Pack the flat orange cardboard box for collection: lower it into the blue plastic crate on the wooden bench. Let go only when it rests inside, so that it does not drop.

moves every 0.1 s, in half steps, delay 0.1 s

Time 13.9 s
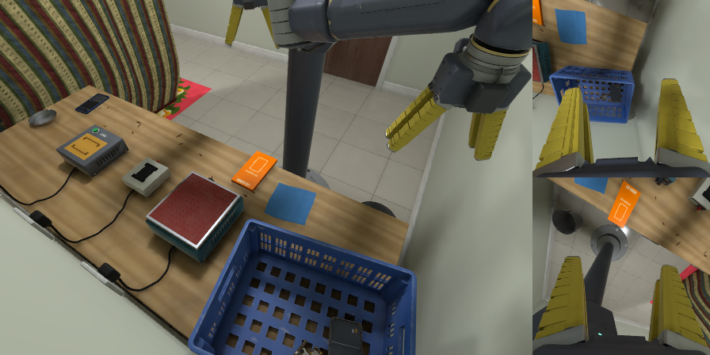C550 R486583440500600500401500514110e404544458 L569582334500600500599500486110e510549392

hold
L500508500496504499500
L498518499490510495500
L495528497485518492500
L491538498480524489500
L491542498478526488500
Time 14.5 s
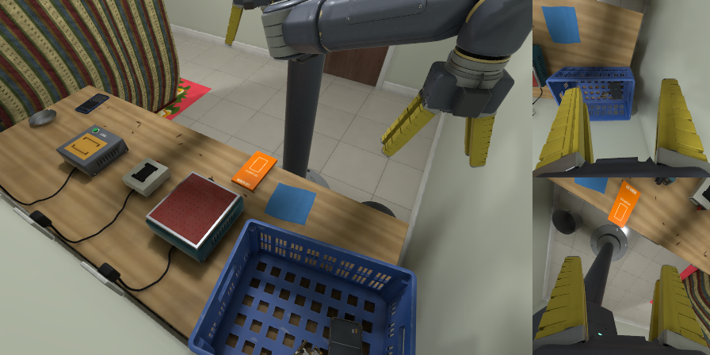C550 R486583440500600500401500514110e404544458 L568587334505599489596492474110e506560396

L489544499478528488500
L488544501480528487500
L485544504481528485500
L485542504481530485500e484588538
L483544505483530486500e500604535
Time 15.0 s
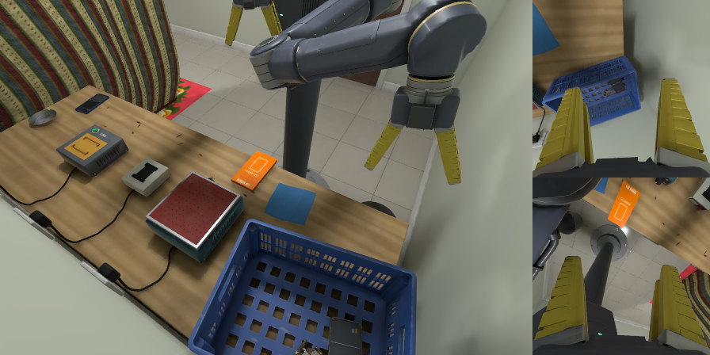C550 R486583440500600500401500514110e404544458 L564599335511594467584473452110e500583405

L479544508483530486500e513618536
L478544511485530486500e522622541
L474544512485532486500e533620542
L475546514488532487500e538614545
L473546516488532487500e543606546
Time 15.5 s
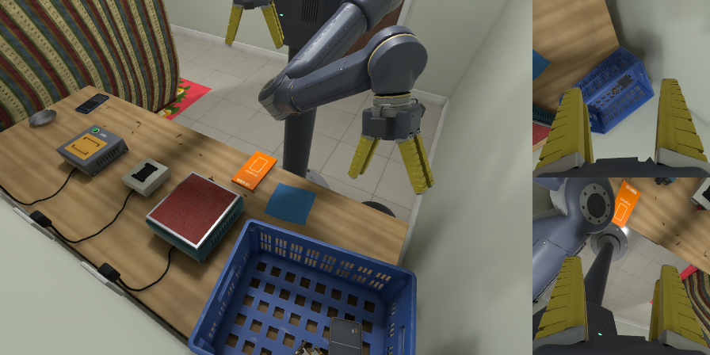C550 R486583440500600500401500514110e404544458 L557611338512586451562455435110e507616417

L472544517490532486500e555606546
L468542518492532486500e568602547
L466544520492534486500e558588550
L465542523492534486500e561578551
L463540523492534486500e570574546
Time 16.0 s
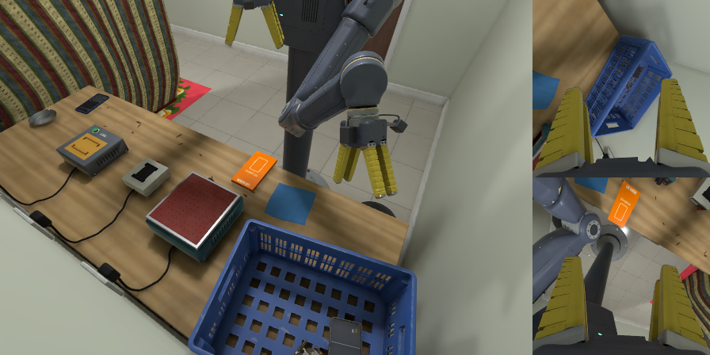C550 R486583440500600500401500514110e404544458 L548623344507580440531441425110e523642431

L464542525494534485500e562564549
L462542528496534487500e544550552
L460538528496534487500e555546544
L458538529496534487500e571548538
L459538531496534487500e559540539
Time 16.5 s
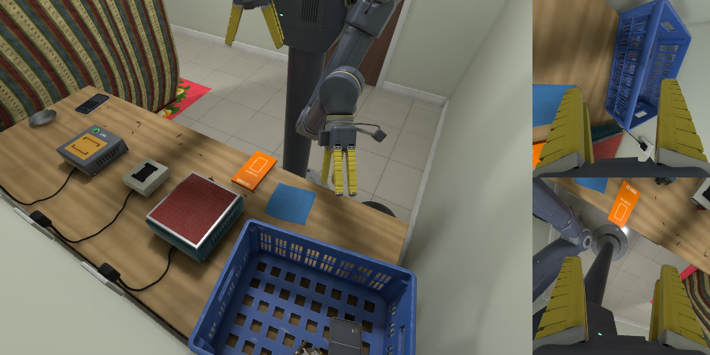C550 R486583440500600500401500514110e404544458 L537634352499576435497435424110e539657443

L458536533496534487500e540530545
L456536536498534486500e529524544
L456534536498534486500
L456532536498534486500
L455532538498534486500
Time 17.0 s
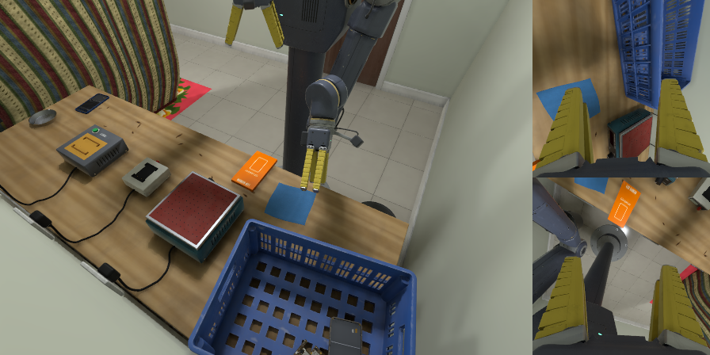C550 R486583440500600500401500514110e404544458 L525644362488576436464436432110e547663455

L455532538498536486500
L455532538498536486500
L455530540498534486500
L458528541498534486500
L458528541500534485500e527508515
